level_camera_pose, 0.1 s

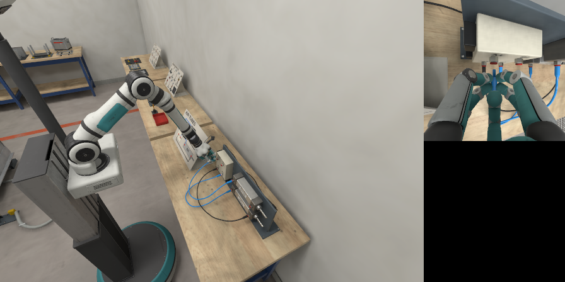R 0 913 868, 53 85 -9, -37 13 -92, 17, tips 0 -18 145, 17 -6 147, 7 9 142, 12 -17 93, -10 -4 143. Base. Camera 1090, 0 65 76, 100 -1 0
R500728467553585491463513408017t500500500i500500500m500500500r500500500l500500500 B500500500

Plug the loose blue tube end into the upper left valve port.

R502728468553584491463513408002m491491492l511507492
